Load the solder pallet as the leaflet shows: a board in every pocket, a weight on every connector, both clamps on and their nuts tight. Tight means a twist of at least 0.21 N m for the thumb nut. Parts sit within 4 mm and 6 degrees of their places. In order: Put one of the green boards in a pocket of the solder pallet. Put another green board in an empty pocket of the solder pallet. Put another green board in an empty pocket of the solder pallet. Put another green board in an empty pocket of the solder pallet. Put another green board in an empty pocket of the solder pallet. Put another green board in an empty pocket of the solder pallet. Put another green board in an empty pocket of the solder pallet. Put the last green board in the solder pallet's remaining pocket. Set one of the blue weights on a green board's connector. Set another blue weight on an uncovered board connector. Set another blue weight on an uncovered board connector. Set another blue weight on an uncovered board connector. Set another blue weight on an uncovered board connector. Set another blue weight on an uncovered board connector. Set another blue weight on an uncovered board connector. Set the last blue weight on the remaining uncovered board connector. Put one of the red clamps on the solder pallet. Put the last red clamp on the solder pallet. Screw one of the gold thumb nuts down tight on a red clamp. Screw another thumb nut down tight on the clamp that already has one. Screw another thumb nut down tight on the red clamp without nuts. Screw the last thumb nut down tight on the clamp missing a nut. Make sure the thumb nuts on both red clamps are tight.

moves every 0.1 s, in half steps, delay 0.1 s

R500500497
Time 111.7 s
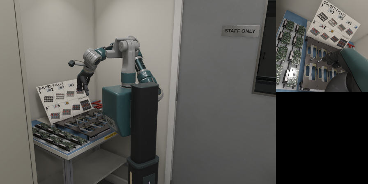C515 R428579557500600500444500583096t515488623i521606624m504606625r487607622l472604602e489520604

hold
Ri501500500r500489501l500498501
Ri502500500m501500500r500458494l502476507
Ri502500500m502500500r502437467l506446496
Rm502500500r503450448l507439468
Rl505462455
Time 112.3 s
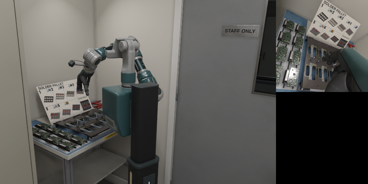C515 R428579557500600500444500583096t515488623i523605624m505606625r488562613l474576609e489520604

Rl501489465
Rl500500486
Rr500501495l501500495
R500496497l501501497
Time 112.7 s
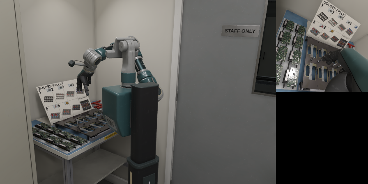C515 R428579557500600500444500583096t515488623i523606624m506606625r490539571l478538563e489520604

R500486497r500500498l501501499e500486500
R500470497r500500499l500501499e500470500
R500458497e500460500
R500448497e503458500
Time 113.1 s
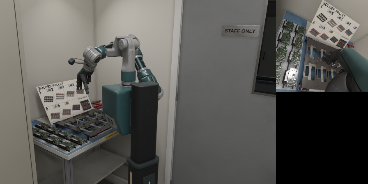C515 R428576557500600500444500583096t515488623i523606624m506606625r490540567l479539561e489517604

R500450497e503458500
R500456497e500460500
R499460498e498460501
R499460498e498458501
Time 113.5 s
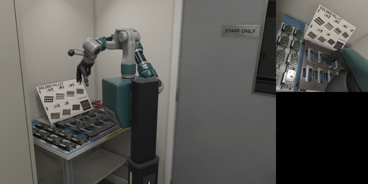C515 R428565557500600500444500583096t515488623i523606624m506606625r490540566l479539560e490508604

R500458497e500456500
R500458497e500458500
R499458496e500460500
R500462497e498462501
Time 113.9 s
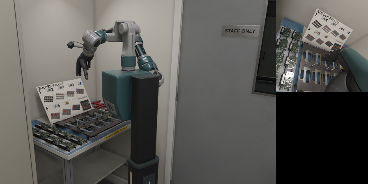C515 R428556557500600500444500583096t515488623i523606624m506606625r490540566l479539560e490498604

R500462497e498460501
R500466497e497460502
R500478497e496468501
hold
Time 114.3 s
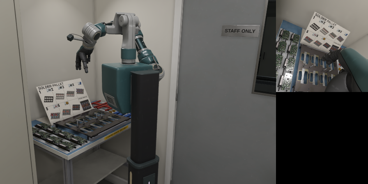C515 R428548557500600500444500583096t515488623i523606624m506606625r490540566l479539560e489490604

hold
hold
hold
hold
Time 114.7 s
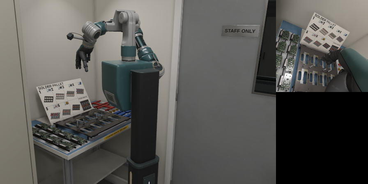C515 R428547557500600500444500583096t515488623i523606624m506606625r490540566l479539560e489488604

B501499502
B506496509
B514490522
B523484537
B531478550
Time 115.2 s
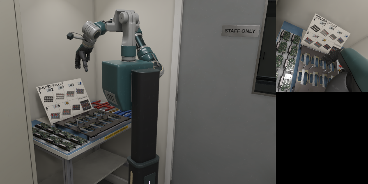C515 R427547557500600500441499581096t515488623i523606624m506606625r490540566l479539560e487488607

B537474560
R500500503 B542472568
B546471572
B547470574
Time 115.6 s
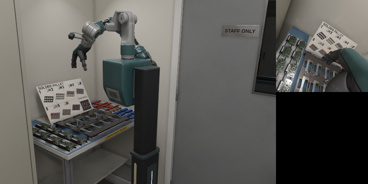C515 R422547564500600500428500570096t515488623i523606624m506606625r490540566l479539560e472488622

B546470573
B543472569
B538475562
B532478552
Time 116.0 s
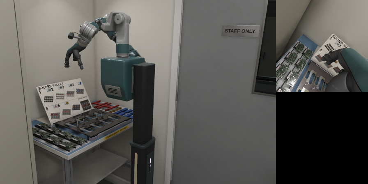C515 R412547570500600500415500552096t515488623i523606624m506606625r490540566l479539560e449488638

B525483541
B516488528
B507494513
hold
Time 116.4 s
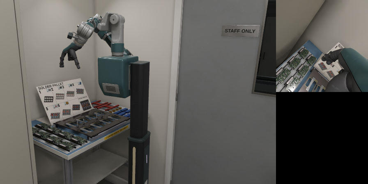C515 R407547572500600500409500541096t515488623i523606624m506606625r490540566l479539560e434487644

hold
hold
hold
hold
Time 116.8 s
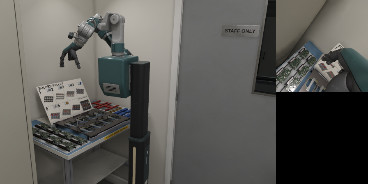C515 R408547571499600500409500541096t515488623i523606624m506606625r490540566l479539560e434487644

hold
hold
hold
hold
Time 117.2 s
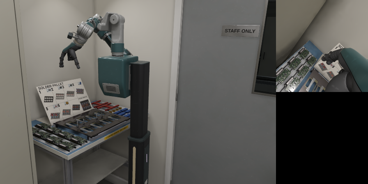C515 R407547572500600500409500541096t515488623i523606624m506606625r490540566l479539560e434488645

R500500497500498500500
R496502498499496498500
R493504497499492498500e485516510
R489506495498488497500e478524513
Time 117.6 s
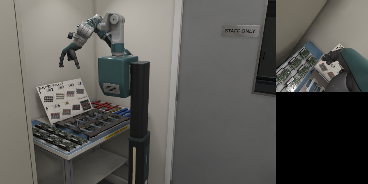C515 R407547572500600499408500539096t515488623i523606624m506606625r490540566l479539560e434488645

R488508494497486495500e474532518
R484512494497482495500e471540521
R479514495497478495500e466548524
R478514496495476496500e464556528
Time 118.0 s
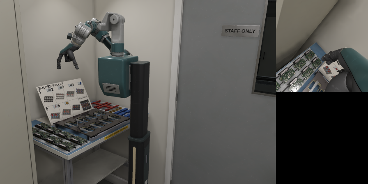C515 R404549571504600498404504529096t515488623i523606624m506606625r490540566l479539560e428495649

R475516496493476497500e463564531
R473522497493474497500e463574531
R469524498492472499500e463584531
R466528500492472499500e464592533
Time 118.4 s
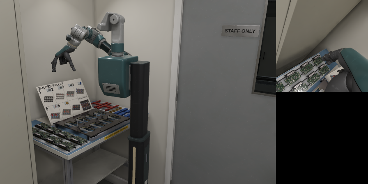C515 R398552571508600494401508510096t515488623i523606624m506606625r490540566l479539560e420508655

R462532502491472501500e470600534
R460536506491474501500e476608532
R461540511492476503500e482614527
R460546513492478506500e490618524
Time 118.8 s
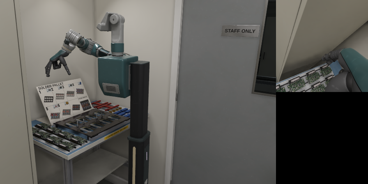C515 R389559572510599490401509489096t515488623i523606624m506606625r490540566l479539560e414529661

R462552515493478507500e498620521
R461558518494480509500e507620517
R462564522496484508500e516620516
R467568526497488507500e523618508
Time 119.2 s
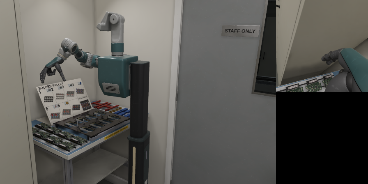C515 R380570575507599486404503472096t515488623i523606624m506606625r490540566l479539560e413555666

R471572528500488507500e531614505
R476576529503490508500e538610502
R480580531503492508500e543602499
R486580529505494507500e548594498
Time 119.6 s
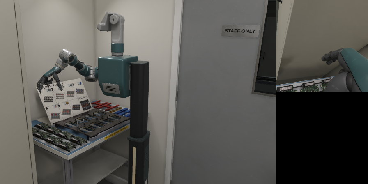C515 R373585582504599485407498463096t515488623i523606624m506606625r490540566l479539560e419579667

R492580530508494504500e550586494
R496576530508496504500e551578489
R501574529510496503500e552570490
R506570525510496503500e549558493
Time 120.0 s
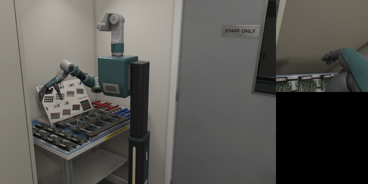C515 R370602590501599490409496459096t515488623i523606624m506606625r490540566l479539560e430598665

R509564523508496501500e546550492
R509554520507498500500e540542491
R509546516507498500500e533532491
R509538513507498500500e529526492
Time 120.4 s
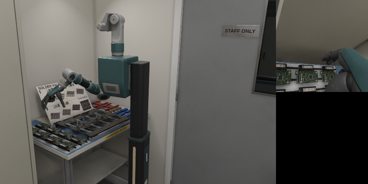C515 R371616596500600495410498457096t515488623i523606624m506606625r490540566l479539560e440610664

R509528509506498501500e523518494
R506518505504500499500e513510498
Re504504499
R502502499
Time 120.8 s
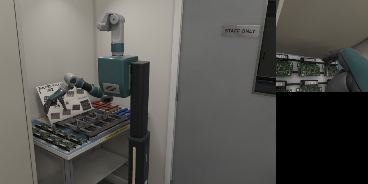C515 R372623599500600499410500456096t515488623i523606624m506606625r490540566l479539560e445614662

hold
R502500496
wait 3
R501498494
hold
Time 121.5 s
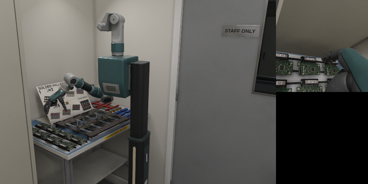C515 R372623599501600500410500456096t515488623i523606624m506606625r490540566l479539560e445614662

R502500496
hold
hold
R496498501500498500500t500502501i500495501m500498500
R488500504t500507501i500489501m500492500
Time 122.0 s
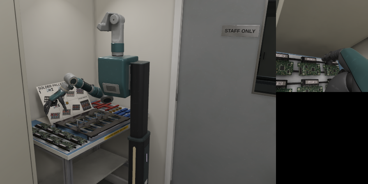C515 R372623598501600500410500456096t515488623i523605624m506606625r490540566l479539560e445614662

R483502507501498502500t500511501i500486501m500488500
R480504507501496502500t500513501i501488500m500488500
R472512512500490500500t500512500i501489500m500488500
R464520515500486500500t500512500i500489500m500488500
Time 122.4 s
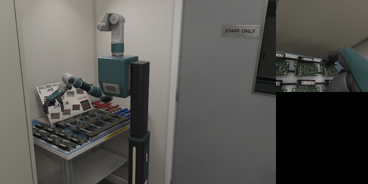C515 R368624600500600500412500453075t515501625i524589626m506593625r490540566l479539560e444613663

R461524521500486500500t500512500i500488500m500488500
R459526522500484500500t500512500i500488500m500488500
R456528521501484502500t500511500i500495500m500489500
R456530521500482503500t500508500i500496500m500495500
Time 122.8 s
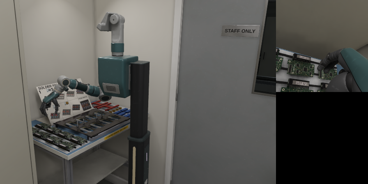C515 R359629605501600500418501443045t515516625i524574626m506578625r490540566l479539560e442611664

R456530521498482501500t500502500m500496500
R456530521500482500500m500499500
R458530520501482502500t500505499i500496499m500495499r500500499l500500499
R458530520501484502500t500502500i500500499m500499500r500500499
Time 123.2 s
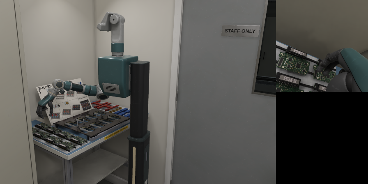C515 R349636610500600500427500432037t515520625i524572626m506573625r490540566l479539560e438608664

R459530522500484500500i500501500r499500500
R459530519498484501500r500500501
R461530518500484503500
R466528517501486502500
